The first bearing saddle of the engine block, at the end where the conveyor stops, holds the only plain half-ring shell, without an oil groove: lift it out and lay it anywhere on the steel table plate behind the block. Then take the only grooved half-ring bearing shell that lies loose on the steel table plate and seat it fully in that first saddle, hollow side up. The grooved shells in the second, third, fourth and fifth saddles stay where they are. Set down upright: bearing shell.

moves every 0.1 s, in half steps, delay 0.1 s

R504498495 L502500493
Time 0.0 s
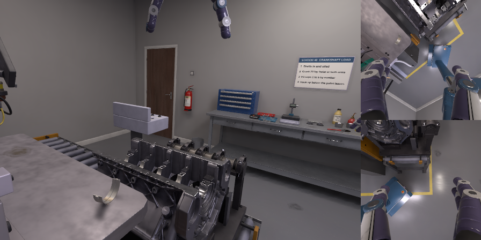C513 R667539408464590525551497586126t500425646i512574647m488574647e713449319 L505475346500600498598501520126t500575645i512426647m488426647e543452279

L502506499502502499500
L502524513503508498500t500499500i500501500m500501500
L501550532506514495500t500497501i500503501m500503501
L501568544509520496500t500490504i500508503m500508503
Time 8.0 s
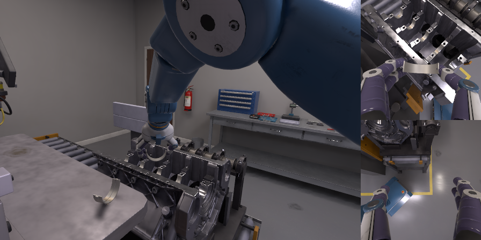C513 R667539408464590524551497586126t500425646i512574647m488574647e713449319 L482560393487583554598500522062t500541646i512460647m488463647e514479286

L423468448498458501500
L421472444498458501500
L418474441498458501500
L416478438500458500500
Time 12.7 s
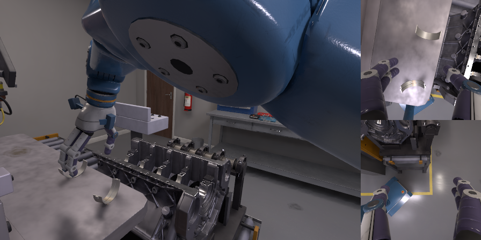C513 R667539408464590524551497586126t500425646i512574647m488574647e713449319 L451549352476596512538498592092t500555646i512446647m488446647e508486271

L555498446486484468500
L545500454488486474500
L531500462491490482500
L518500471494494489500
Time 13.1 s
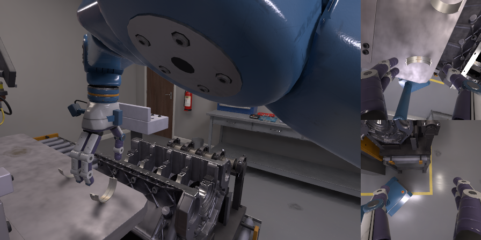C513 R668539408464590525551497586126t500425646i512574647m488574647e713449319 L461548345495600502528499596092t500555646i512446647m488446647e508486270

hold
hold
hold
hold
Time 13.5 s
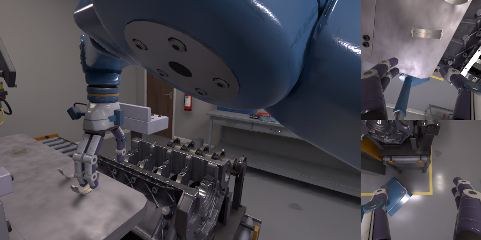C513 R667539408464590525551497586126t500425646i512574647m488574647e713449319 L463549343499600500526500597092t500555646i512446647m488446647e508487270

L488498491
L470498500499500498500
L451500512499502498500
L443502518500504500500
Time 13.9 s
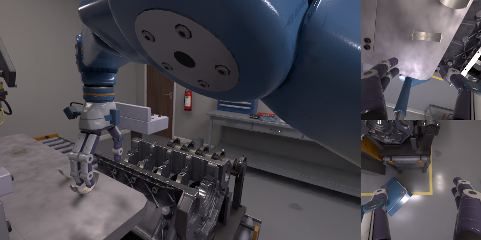C513 R667539407464590525551497586126t500425646i512574647m488574647e713449319 L459549344500600499526501597092t500555646i512446647m488446647e509485274

L450514517500504500500
L464526509500504500500t500498500i500499500
L486534498t500493500i500502500m500503500
L500536487t500498500m500502500
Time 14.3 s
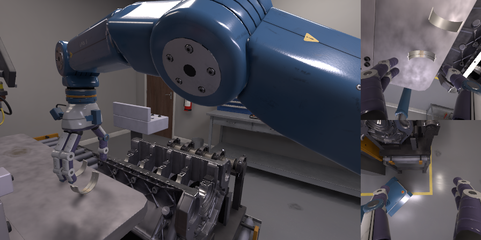C513 R667539408464590525551497586126t500425646i512574647m488574647e713449319 L448552350501600499529501596091t500555646i512446647m488446647e511490294

L508534481t500494500i500504500m500505500
L510528480501498502500t500488499i500509500m500510500
L510516483t500503500i500499500m500501500
L509504486t500506500i500498500m500497500
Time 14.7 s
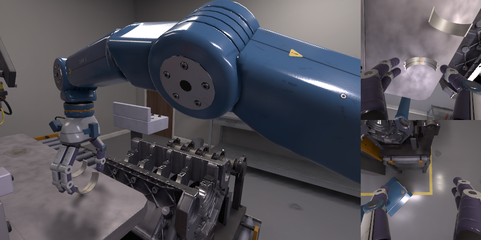C513 R667539408464590525551497586126t500425646i512574647m488574647e713449319 L447559350501600499530500596078t500547646i512450647m488452647e510493295

hold
hold
hold
hold
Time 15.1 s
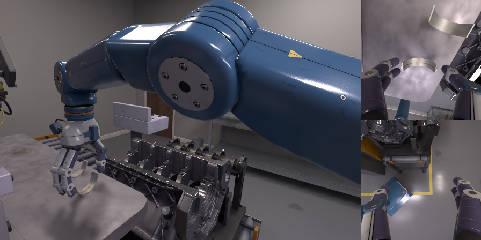C513 R667539408464590525551497586126t500425646i512574647m488574647e713449319 L447560350501600500529500596086t500552646i512449647m488449647e510493294

hold
L511496484
hold
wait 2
L508498481500500500500t500495500i500501500m500502500
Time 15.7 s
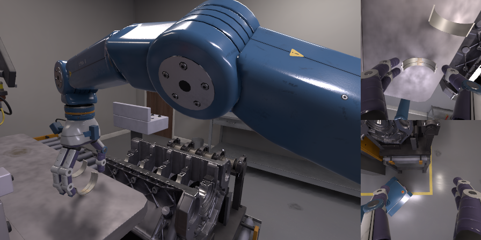C513 R667539408464590525551497586126t500425646i512574647m488574647e713449319 L447560350501600500529500596086t500552646i512449647m488449647e510492294

L508498477501500502500t500489500i500506500m500507500
Lt500494500i500504500m500505500
Lt500498500i500504500m500505500
Li500504500
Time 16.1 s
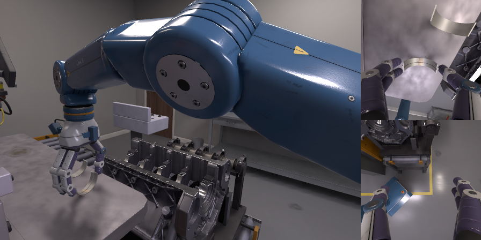C513 R667539408464590525551497586126t500425646i512574647m488574647e713449319 L447560350500600500530500595074t500545646i512453647m488454647e509492292

L509498486
Lt500498500i500503500m500504500
Lt500486499i500511499m500512499
Lt500497500i500504500m500503500
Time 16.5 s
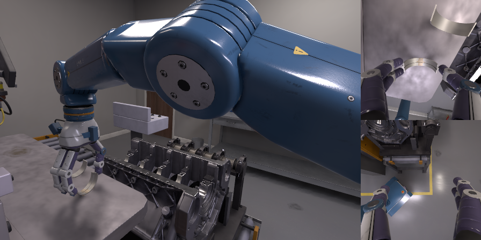C513 R667539408464590525551497586126t500425646i512574647m488574647e713449319 L447560350500600500530500595070t500545646i512456647m488457647e509492292

Li500500499
Lt500495499i500503500m500505500
Lt500489498i500507499m500508499
Lt500487498i500509499m500510499
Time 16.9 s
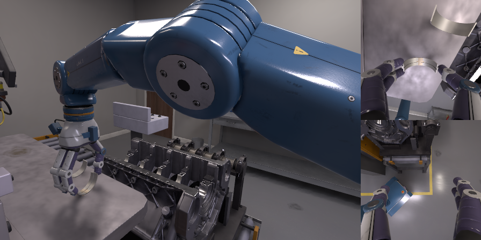C513 R667539408464590525551497586126t500425646i512574647m488574647e713449319 L447560350500600500530500595067t500543646i512458646m488459647e509492292

Lt500489499
Lt500493500i500506500m500507500
Lt500495500i500505500m500505500
Lt500496500i500503500m500504500
Lt500496500i500502500
L508492484t500496500m500503500
L511474484500500500500m500504500
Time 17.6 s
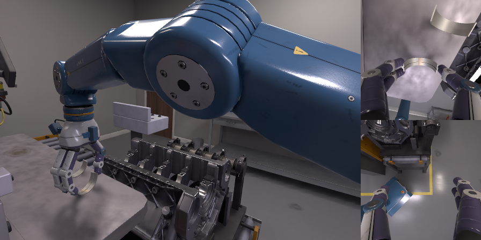C513 R667539408464590525551497586126t500425646i512574647m488574647e713449319 L447560350500600500530500595067t500543646i512459646m488459647e509492292

L517454490t500494500i500504500m500505500
L536446508500502500500t500493499
L559454528499504498500
L579476548497506500500
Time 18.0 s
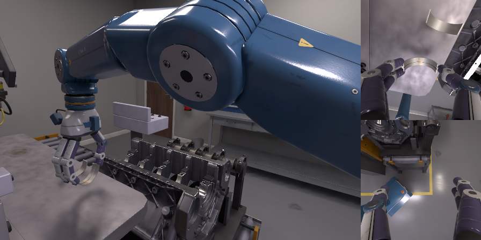C513 R667539408464590525551497586126t500425646i512574647m488574647e713449319 L449553352500600501531499595067t500543646i512458647m488459647e511489293

L588494561499508498500t500495500
L591506564499508498500t500496500m500504499
L591510564500506500500i500503500
L591516562500506500500
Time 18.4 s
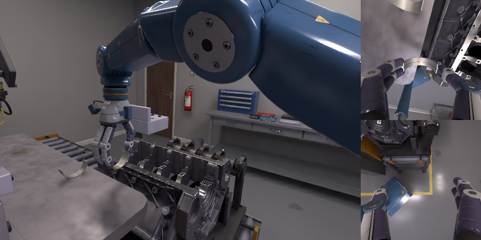C513 R668539408464590525551497586126t500425646i512574647m488574647e713449319 L465550366500600499537500593067t500543645i512458647m488459647e517482299

L593522560500506497500m500504500
L593528560500508497500
L591532562502508499500
L586536558502506499500t500495500
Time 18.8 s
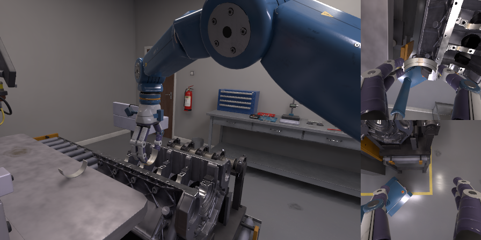C513 R667539408464590525551497586126t500425646i512574647m488574647e713449319 L483555381500600499543501590067t500543645i512458647m488459646e525478309

L588540557502506499500
L589542556502506499500
L589544556500508497500
L591550554500508497500
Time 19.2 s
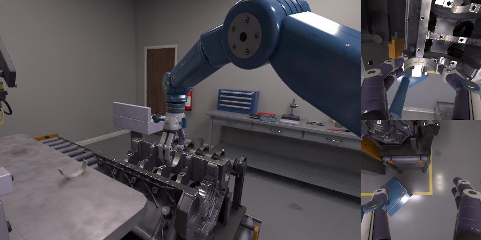C513 R667539408464590525551497586126t500425646i512574647m488574647e713449319 L501563394500600498547501588067t500543646i512458647m488459647e535479320

L589556548500508497500
L577564540500506497500
L564574529499504498500
L545584514499502498500
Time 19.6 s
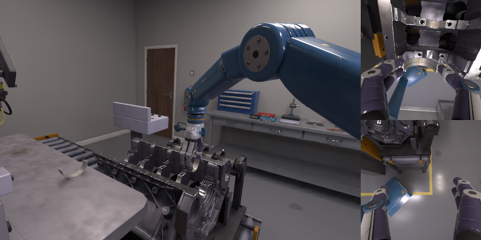C513 R668539408464590525551497586126t500425646i512574647m488574647e713449318 L519575406502600497552501585067t500543646i512458647m488459647e546485332

L530586500499502498500
L516574491
L509554486
L506532481
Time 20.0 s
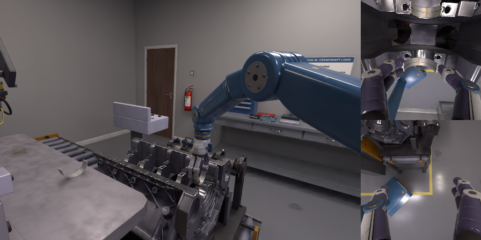C513 R667539408464590525551497586126t500425646i512574647m488574647e713449318 L525590411502600497554502584067t500543646i512458647m488459647e550495339

L506516478
hold
L506508475496500498500
hold
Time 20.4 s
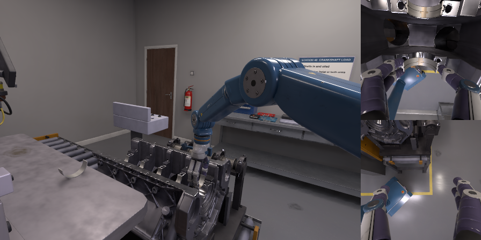C513 R667539408464590525551497586126t500425646i512574647m488574647e713449319 L525593412502600498554500584067t500543646i512458647m488459647e550497339

hold
hold
hold
L511522474
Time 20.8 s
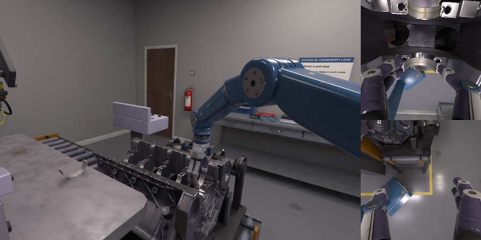C513 R667539408464590525551497586126t500425646i512574647m488574647e713449319 L524593412502600499554500584067t500543646i512458647m488459647e549497339

L514534475496498501500
L514540475
L511538474497500500500
L508532474497500500500
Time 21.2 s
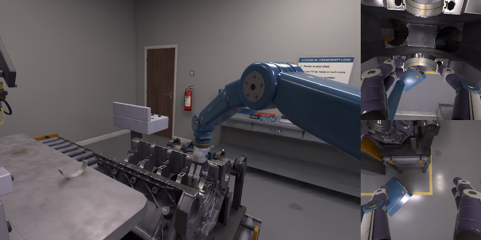C513 R667539408464590525551497586126t500425646i512574647m488574647e713449319 L525598412501600499553501585067t500543646i512458647m488459647e550499340

L508528474
hold
hold
hold
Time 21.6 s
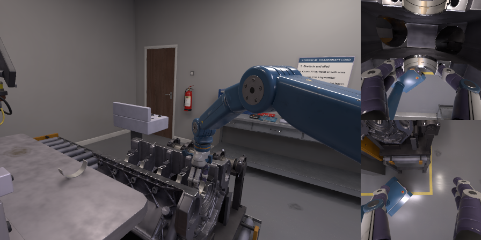C513 R667539408464590525551497586126t500425646i512574647m488574647e713449319 L525601412500600500553500585067t500543646i512458647m488459647e550500341

hold
hold
L507512472
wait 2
L506512475
hold
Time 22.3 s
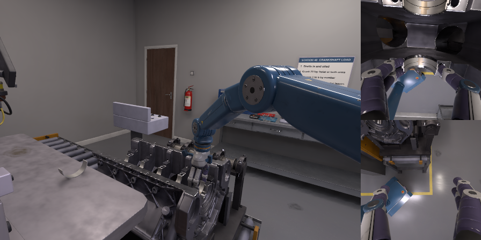C513 R668539408464590525551497586126t500425646i512574647m488574647e713449319 L525601412500600500553500585067t500543646i512458647m488459647e550500341

hold
L508512474t500498500i500502500m500502500
Lt500501500i500501500m500500501
Lt500502500i500498500m500498500
L508514474t500502500i500497500m500497500
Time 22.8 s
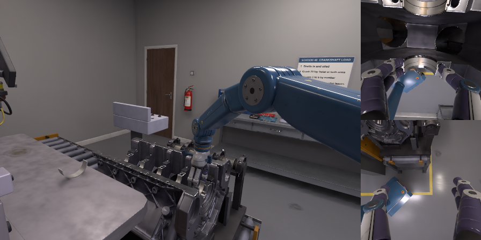C513 R668539408464590525551497586126t500425646i512574647m488574647e713449319 L525601412500600499553500585068t500544646i512458647m488459647e550501341

hold
hold
hold
Li500498500m500497500
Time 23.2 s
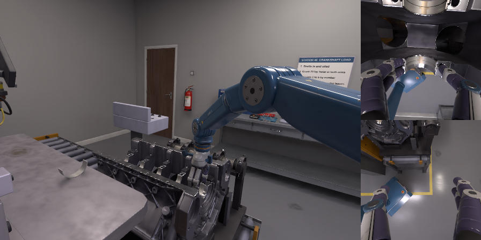C513 R668539408464590525551497586126t500425646i512574647m488574647e713449319 L525601412500600499553501585071t500546646i512457646m488458646e550501341

Li500497500
hold
Lm500497500
L506510475t500495500i500504501m500504501
L506506475
L504506475t500490500i500505500m500505500
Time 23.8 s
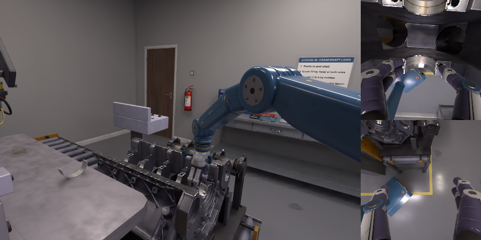C513 R668539408464590525551497586126t500425646i512574647m488574647e713449319 L525601412500600499553501585071t500545646i512456646m488456646e550501341

L504506475496502498500t500495500i500505500m500505500
L507510472t500495500i500505500m500505500
L510514473497500500500i500505500m500505500
L510520473t500488498i500509499m500509499
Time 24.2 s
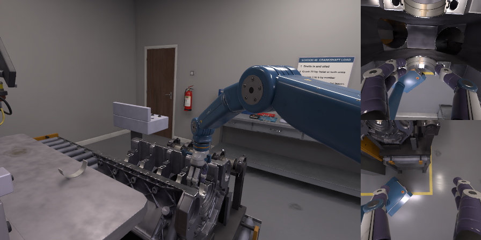C513 R667539408464590525551497586126t500425646i512574647m488574647e713449319 L524600412500600500554500584057t500537646i512462647m488462647e549500340

L508520474496500498500t500499500i500501500m500501500
L509520476i500501500m500501500
L508522477i500498501
L508522477
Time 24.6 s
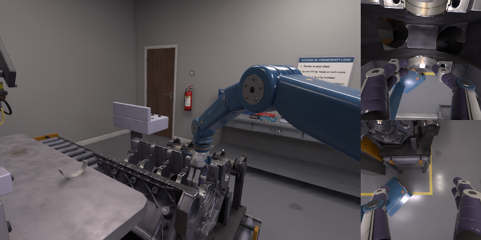C513 R668539407464590525551497586126t500425646i512574647m488574647e713449319 L524601411500600500554500584049t500533645i512468646m488466646e549500340

Lt500502500
Li500497501m500499501
Lt500503500
Li500496501
L507510480
L507490480t500503500i500495501
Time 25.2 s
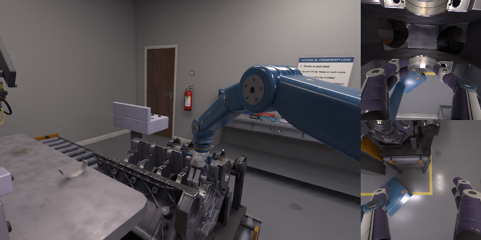C513 R668539407464590525551497586126t500425646i512574647m488574647e713449319 L524601411500600500554500584049t500534645i512468646m488467646e549500340

L505458484t500513500i500485501m500488501
L507424482t500509500i500490500m500490500
L509408478t500509500i500491499m500489499
L508404474t500511500i500490499m500488499
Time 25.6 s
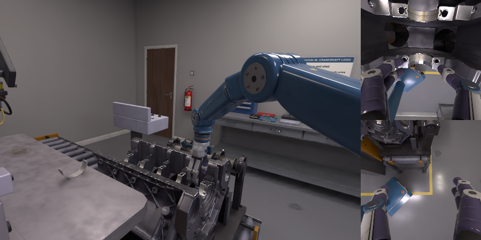C513 R667539408464590524551497586126t500425646i512574647m488574647e713449319 L524589412500600501554499584070t500544645i512456647m488458647e550494338

L510418473t500511500i500490500m500489500
L508442474t500511500i500489500m500489500
L508466477t500507500
L508494477
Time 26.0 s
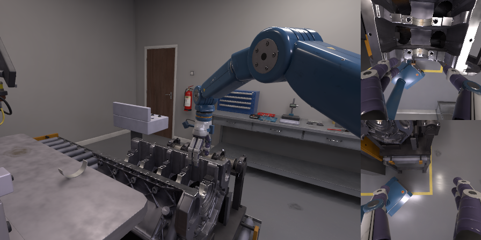C513 R668539408464590525551497586126t500425646i512574647m488574647e713449319 L524570412500600501554499584095t500557646i512444647m488445647e551485334

hold
hold
hold
hold
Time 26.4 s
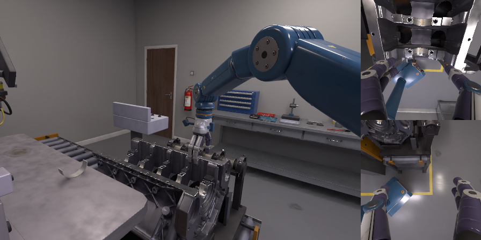C513 R667539408464590525551497586126t500425646i512574647m488574647e713449319 L524569412501600500554499584099t500559646i512442647m488443647e551484334

hold
hold
hold
hold
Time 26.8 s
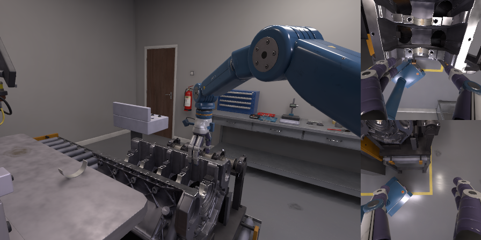C513 R667539408464590525551497586126t500425646i512574647m488574647e713449319 L524569412501600500554500584099t500559646i512442647m488443647e551484334

hold
hold
hold
hold
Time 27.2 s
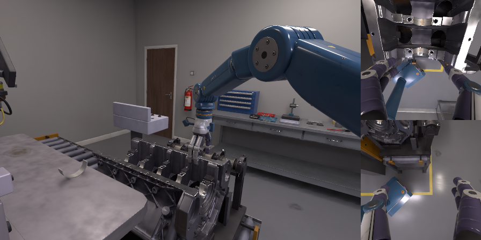C513 R667539408464590525551497586126t500425646i512574647m488574647e713449319 L524569412501600500554500584099t500559646i512442647m488443647e551484334

done
